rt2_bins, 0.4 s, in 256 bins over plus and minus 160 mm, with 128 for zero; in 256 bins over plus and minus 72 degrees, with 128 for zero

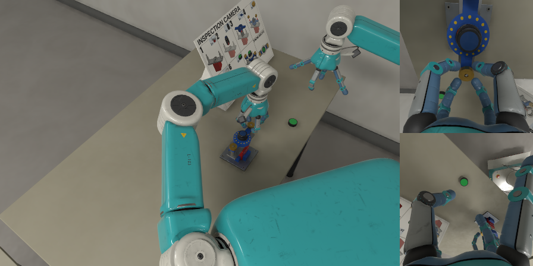R 498 -275 220, 0 0 -100, -55 84 0, 50, tips 0 -32 123, 93 0 111, 0 32 123, -95 0 110. L 471 -48 116, 0 0 -100, 9 100 0, 29, tips 0 21 123, 21 0 123, 0 -21 123, -21 0 123. Camera -109 305 897, 60 -18 -78, -29 -96 0

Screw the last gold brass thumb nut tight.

0 128 128 128 128 128 128 153 128 128 128 128 128 128 128 128 128 128 128 128 128 128 127 128 128 135 199 128 127 128 126 128 128 128 130 128 130 128 128
